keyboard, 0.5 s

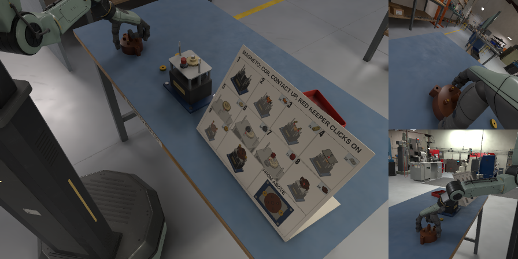R -269 700 1053, 0 100 0, 83 0 56, 98, tips 20 -2 149, 30 116 150, 8 115 150, -13 48 80. Base. Camera 738, -1 77 64, 100 2 0

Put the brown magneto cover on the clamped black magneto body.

> x15 thumb -1 4 0 index 1 -9 -1 middle 0 -9 0
